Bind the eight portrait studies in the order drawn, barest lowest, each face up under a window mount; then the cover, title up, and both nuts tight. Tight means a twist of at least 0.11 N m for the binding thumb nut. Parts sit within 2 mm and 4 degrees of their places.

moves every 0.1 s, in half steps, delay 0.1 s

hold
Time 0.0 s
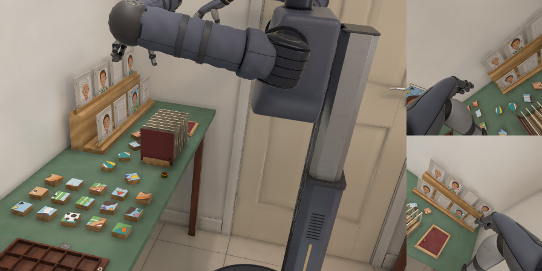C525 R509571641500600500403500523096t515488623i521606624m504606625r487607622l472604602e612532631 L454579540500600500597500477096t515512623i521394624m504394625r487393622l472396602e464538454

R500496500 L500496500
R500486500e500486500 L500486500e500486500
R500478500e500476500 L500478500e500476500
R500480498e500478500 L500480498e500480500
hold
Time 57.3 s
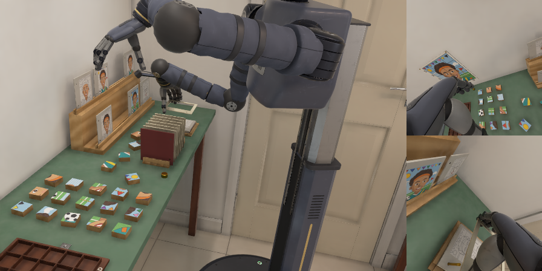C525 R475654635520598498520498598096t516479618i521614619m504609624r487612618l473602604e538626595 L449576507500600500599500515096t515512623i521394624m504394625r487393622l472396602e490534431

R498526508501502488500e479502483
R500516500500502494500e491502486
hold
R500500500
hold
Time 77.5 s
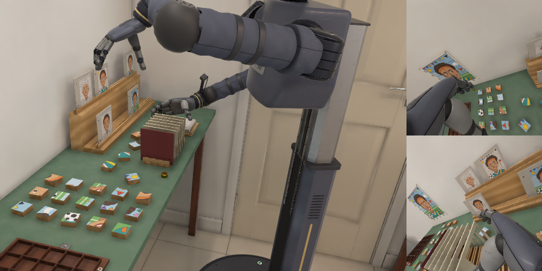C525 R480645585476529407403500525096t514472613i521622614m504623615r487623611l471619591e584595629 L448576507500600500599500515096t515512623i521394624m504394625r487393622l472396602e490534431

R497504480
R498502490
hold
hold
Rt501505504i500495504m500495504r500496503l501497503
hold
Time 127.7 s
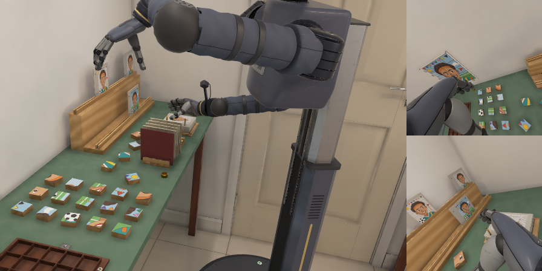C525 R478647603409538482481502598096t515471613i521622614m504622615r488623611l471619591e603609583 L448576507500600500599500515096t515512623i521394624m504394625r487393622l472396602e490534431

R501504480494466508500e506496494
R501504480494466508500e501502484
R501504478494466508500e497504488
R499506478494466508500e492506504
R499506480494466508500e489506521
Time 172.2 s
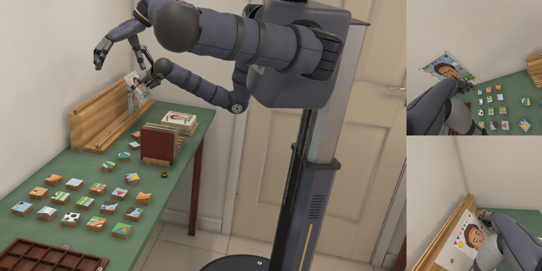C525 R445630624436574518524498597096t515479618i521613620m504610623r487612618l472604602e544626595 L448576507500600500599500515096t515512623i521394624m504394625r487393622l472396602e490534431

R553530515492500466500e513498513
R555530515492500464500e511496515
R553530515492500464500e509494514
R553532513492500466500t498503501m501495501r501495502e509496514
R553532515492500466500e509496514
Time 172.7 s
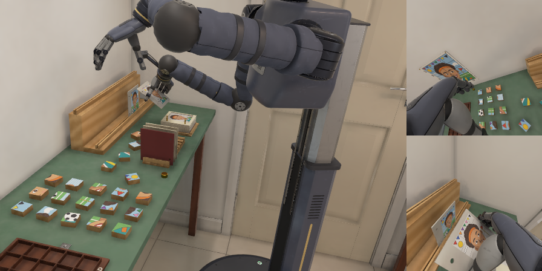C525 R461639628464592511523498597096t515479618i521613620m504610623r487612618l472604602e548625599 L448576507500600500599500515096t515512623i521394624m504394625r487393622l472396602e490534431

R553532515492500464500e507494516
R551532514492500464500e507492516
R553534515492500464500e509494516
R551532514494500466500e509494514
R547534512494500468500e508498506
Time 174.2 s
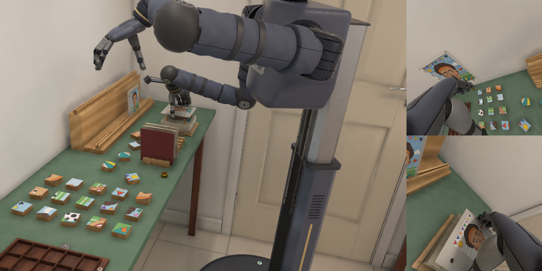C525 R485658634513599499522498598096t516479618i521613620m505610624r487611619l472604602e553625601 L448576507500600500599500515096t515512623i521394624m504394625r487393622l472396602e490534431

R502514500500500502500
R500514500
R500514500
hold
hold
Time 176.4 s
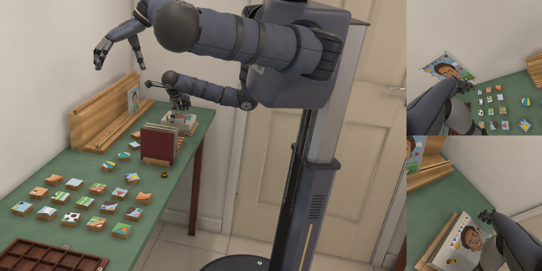C525 R485662634512599499522498598096t516473614i521620615m504621617r487622613l472615594e554625600 L448576507500600500599500515096t515512623i521394624m504394625r487393622l472396602e490534431

R500452490501498512500
R501458482503496518500t499498499i500502499m500501499r500501499l499504496
R501472474503496528500i500502499m500501499
R501484470502494534500l500501499e557500477
R504488468504494536500e565496475
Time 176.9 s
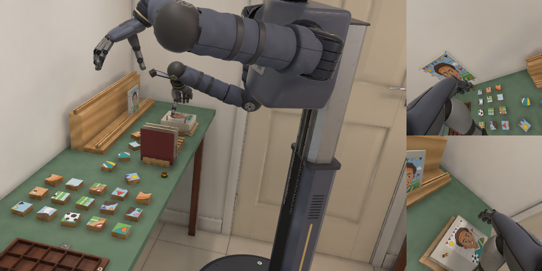C525 R485652629494600501519500598096t515471613i521622614m504622615r487623611l471619590e562625596 L448576507500600500599500515096t515512623i521394624m504394625r487393622l472396602e490534431

R504488468504494536500e569488487
R502492466504494538500e572480499
R502492466504494538500e572474509
R502494466502494536500e568470509
R502494468502492536500e564470499
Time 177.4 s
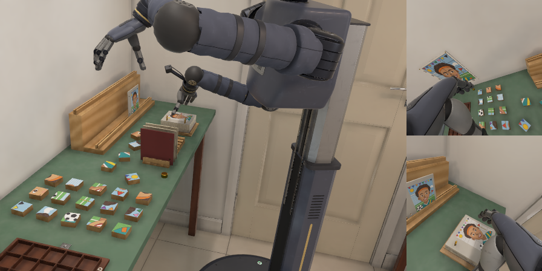C525 R484648620460592504513501599096t515471613i521622614m504623615r487623611l471619590e581620596 L449576507500600500599500515096t515512623i521394624m504394625r487393622l472396602e490534431

R500494468504494538500e562468505
R500494466504494538500e556468507
R500496468502494536500e547466512
R502498468502494536500e542472502
R500500468504494538500e536478492
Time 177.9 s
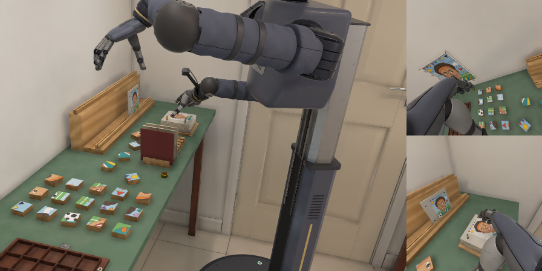C525 R483646611431573503506502600096t515471613i521622614m504623615r487623611l471619590e595612597 L449575507500600500599500515096t515512623i521394624m504394625r487393622l472396602e490534431

R500500468504492538500e528480497
R500500468502490536500e524484493
R498502468500488534500e521490481
R498502468499484530500e517488489
R497502470497478522500
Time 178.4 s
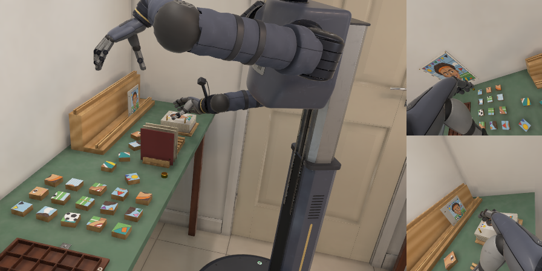C525 R481646602411546497496500600096t515471613i521622614m504623615r487623611l471619590e601608594 L448575507500600500599500515096t515512623i521394624m504394625r487393622l472396602e490534431

R497504472493470516500
R495504474493466512500e516484507
R493502474494464510500e525500443
R493502474494464508500e524514381
R495504472494464508500
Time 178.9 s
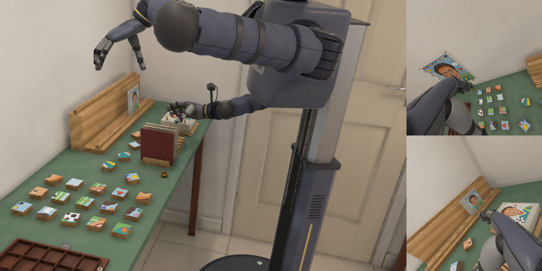C525 R480646593411533467467503594096t515471613i521622614m504623615r487623611l471619590e606606585 L448576508500600500599500515096t515512623i521394624m504394625r487393622l472396602e490534431

R497508472494464508500e482528375
R497510472494464506500
R493506474494464510500e487512525
R493508476492464510500e486510551
R493508476494464508500e483508565
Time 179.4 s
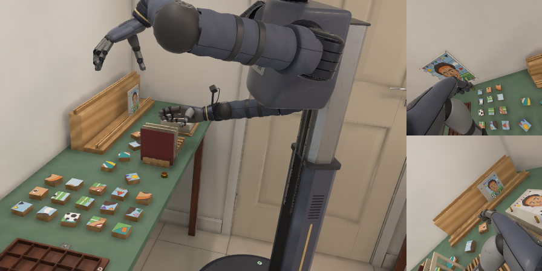C525 R479648584426524437436505577096t515471613i521622614m504623615r487623611l471619590e602611575 L448576507500600500599500515096t515512623i521394624m504394625r487393622l472396602e490534431

R491508472494464508500e478508575
R489510469494464508500e472508579
R489512469494464508500e466506578
R491512472494464508500e458504574
R491512472494464508500e453508560
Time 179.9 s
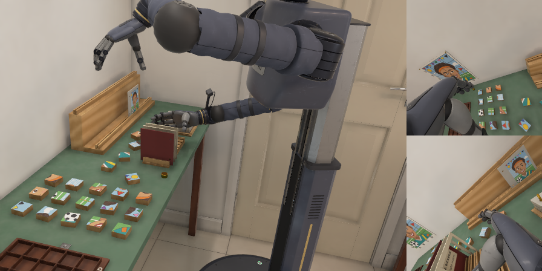C525 R477650575450514415414504551096t515471613i521622614m504623615r487623611l471619590e593613596 L448576507500600500599500515096t515512623i521394624m504394625r487393622l472396602e490534431

R491512472494466508500
R491510474496470506500
R493506480496476504500
R496504490498486502500
hold
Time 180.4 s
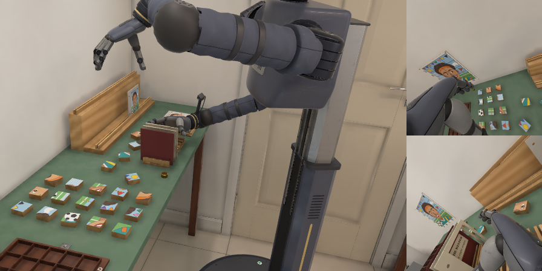C525 R476653568474507404403500526096t515471613i521622614m504623615r487623611l471619590e582616604 L448576507500600500599500515096t515512623i521394624m504394625r487393622l472396602e490534431

hold
hold
R497502484
R494506468
R492508464
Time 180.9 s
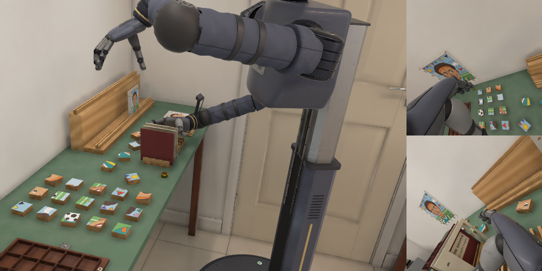C525 R476653566475508403403500525096t515471613i521622614m504623615r487623611l471619590e582617602 L449576507500600500599500515096t515512623i521394624m504394625r487393622l472396602e490534431

R492506466
R493504472500502502500
R495504480
R498502490500500500500
hold
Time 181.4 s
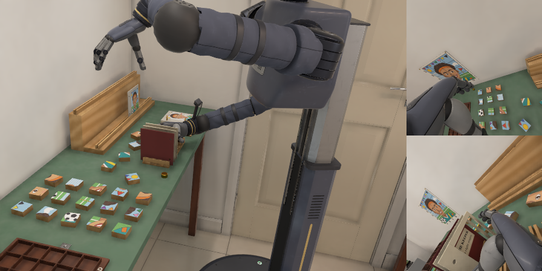C525 R474655558474507404403500526096t515471613i521622614m504623615r487623611l471619590e581619599 L449576507500600500599500515096t515512623i521394624m504394625r487393622l472396602e490534431

R500500500
Rt500505502i500495503m500496503r500496503l501497503
Rt500505503i500494504m500495504r500495504l501496504
Rt500505503i500494504m500495504r500495504l500496504
Rt500504502i500496503m500495503r500495503l500495504
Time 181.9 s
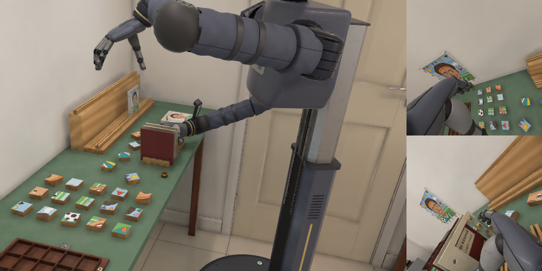C525 R474655558475507404403500525096t515475616i521618617m504619618r487619614l472616593e581619599 L448576507500600500599500515096t515512623i521394624m504394625r487393622l472396602e490534431

Ri500495503m500494503r500494503l500495504
Rt501500500i500499500m500494503r500495503l500495504
Rt500496498m500495503r500496503l500495504
Rt500500501i500498501m500501500r500501500
Rt500507503i500496502m500502499r500499500l500497502
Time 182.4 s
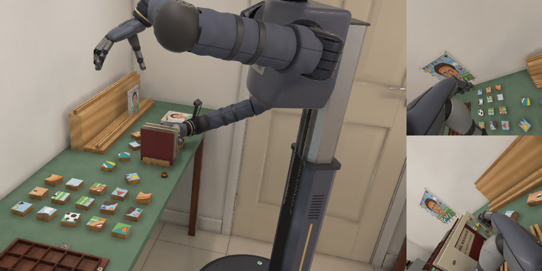C525 R474655558475507404403500525096t515475616i521615618m504612622r488613619l472609599e581619599 L448576507500600500599500515096t515512623i521394624m504394625r487393622l472396602e490534431

Rt500510504i500494503m500499499r500497501
Rt500509503r500497501
R500498500t500506502i500493503
R500496504498500500500r500496501
R500492506494500502500i500492503m500497501
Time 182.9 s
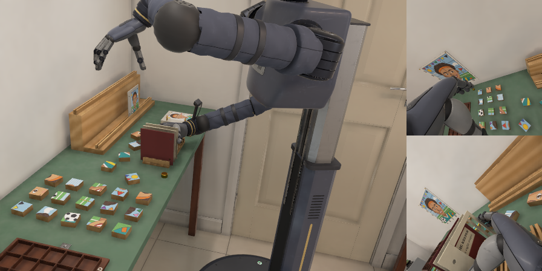C525 R474655558475507404403500525096t515480619i521614619m504613621r487614618l472606601e581619599 L448576507500600500599500515096t515512623i521394624m504394625r487393622l472396602e490534431

R502480506t499504501
R502470504e512492509
R504468510e513488513
R505470518t497504501r501498501e515486517
R509472530502506498500e523482515
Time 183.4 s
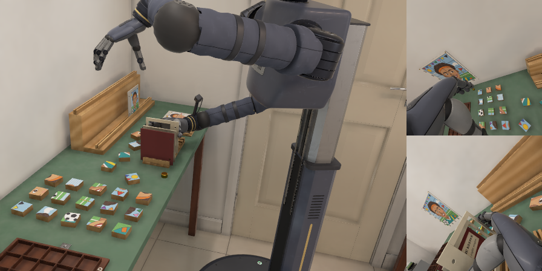C525 R475648561475505403403500525096t516480618i521614619m504613621r487613618l472606601e583617602 L448576507500600500599500515096t515512623i521394624m504394625r487393622l472396602e490534431

R510474541502514496500
R510478541504524494500
R510484535506532492500r500496501
R511486531506534492500
R509486530506534492500
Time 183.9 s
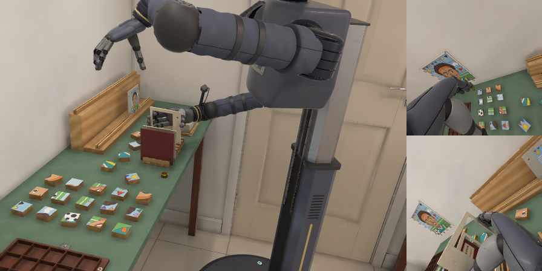C525 R477642571456511411410503544096t514480618i521614619m504613621r488613618l472606601e595611600 L449576507500600500599500515096t515512623i521394624m504394625r487393622l472396602e490534431

R509488530506534492500
R509488530506534492500
R507488530506534492500
R507490528506534492500
R507490528506534492500
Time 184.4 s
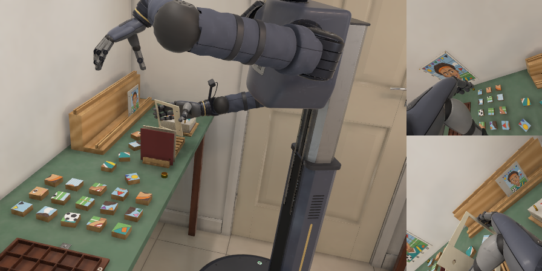C525 R478639580431520430429505571096t514480618i521614619m504613621r488613618l472606601e604606592 L449576507500600500599500515096t515512623i521394624m504394625r487393622l472396602e490534431

R507490528506536492500
R507490528506536492500
R507490528506534492500t499503501r500497501
R505492528506534492500
R505494528506534490500e500506464
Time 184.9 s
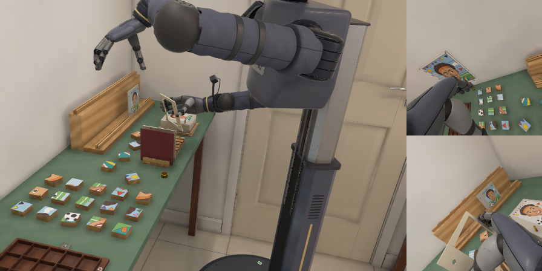C525 R479637589415530457457505590096t514479618i521613619m504613621r488613618l472606601e608606580 L449576507500600500599500515096t515512623i521394624m504394625r487393622l472396602e490534431

R505496528506534490500e495506476
R505498528506534492500e491510482
R505498528506534490500e486514493
R503498530507530486500e481516511
R502500532505526480500e476516533
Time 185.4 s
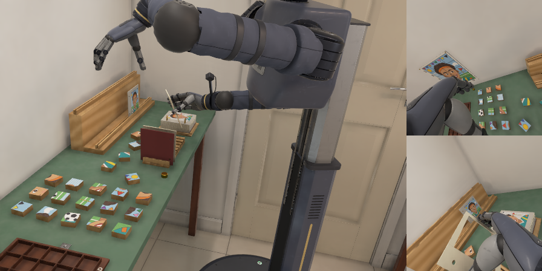C525 R480637598409540488488501599096t514479618i521613620m504612622r488613618l472606601e605608577 L449576507500600500599500515096t515512623i521394624m504394625r487393622l472396602e490534431

R502504534503522474500e474518539
R500504536499514470500
R500506534498510466500
R500508532498508464500
R500510534498506464500
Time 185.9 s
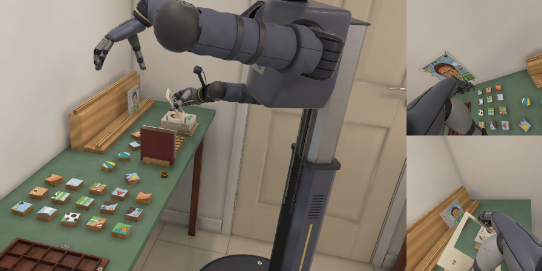C525 R481639608422563502504501600096t514479618i521613620m504612622r488613618l472606601e597614587 L449576507500600500599500515096t515512623i521394624m504394625r487393622l472396602e490534431

R498510534498506464500e450522540
R498510534498508464500e444524537
R498514534496508464500e442522533
R498516534496506464500e443520529
R500516534498506464500e441518527
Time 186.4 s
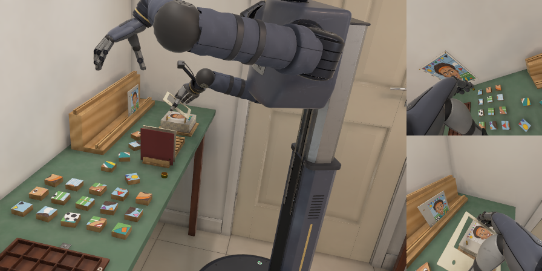C525 R482643618448585504511502599096t514479618i521613620m504612622r488613618l472606601e582619597 L448576507500600500599500515096t515512623i521394624m504394625r487393622l472396602e490534431

R500518532498508464500e439514527
R498518534498508466500e439510527
R496520534498506466500e439508527
R498522534496506464500t500504501i500494502r500496502e439506527
R498522534496506464500
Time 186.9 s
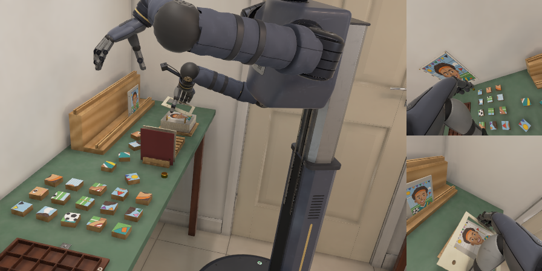C525 R483649627479598504517500599096t514479618i521613620m504612622r488613618l472606601e566622604 L449576507500600500599500515096t515512623i521394624m504394625r487393622l472396602e490534431

R498522532498506468500
R499524526499506472500r500495502
R501524516499504480500
R502522508498502490500
R500512504
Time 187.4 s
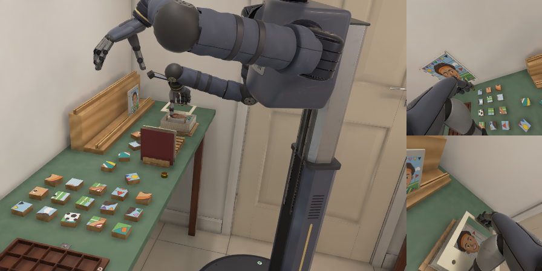C525 R484655634504600502522497598096t516479618i521613619m504612622r487612619l472606601e556622607 L448576507500600500599500515096t515512623i521394624m504394625r487393622l472396602e490534431

hold
R500500500
hold
hold
R502506498502498502500t497504501
R504514498504498504500
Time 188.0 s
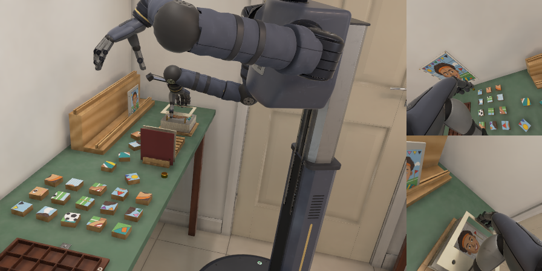C525 R483657634504600502521497598096t516479618i521613620m504612622r487612619l472606601e556622607 L448576507500600500599500515096t515512623i521394624m504394625r487393622l472396602e490534431

R504516498
R502514500
R500514500
R500514500
R500508500
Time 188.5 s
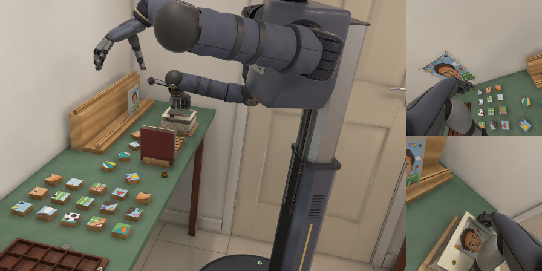C525 R484661634502600504521496598096t515479618i521613620m504612622r487612619l472606601e558622605 L448576507500600500599500515096t515512623i521394624m504394625r487393622l472396602e490534431

hold
hold
R500502500
Rt500503502i500496502r501496501
Rt499501500i500499500m500499500r500499500
Rt499499500i500501500m500501500r500501500l500501499
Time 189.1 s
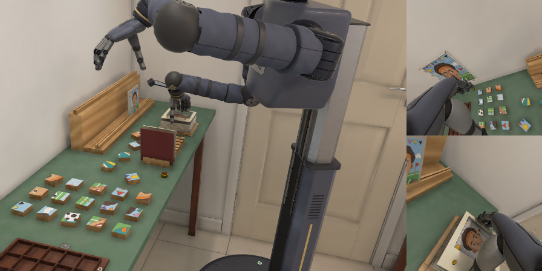C525 R484662634502600504521496598096t515478618i521613620m504612622r488612619l472606601e558623605 L448576507500600500599500515096t515512623i521394624m504394625r487393622l472396602e490534431

Rt500498498i500502498m500503498r500502499l500502498
Rt502497498i500503497m500504497r500503498l500504497
Rt502496498i500504497m500505497r500504497l500505497
Rt499497498m500505496r500506496l500505496
Rr500506496l500507494
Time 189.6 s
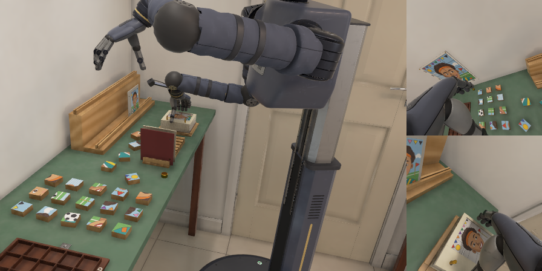C525 R484662634502600504521496598096t516474615i521618616m504617619r487617616l472612597e558623605 L448576507500600500599500515096t515512623i521394624m504394625r487393622l472396602e490534431

Rt499500499i500502499m500503498r500504497l500505496
Rl500504497
Rl500503498
hold
hold
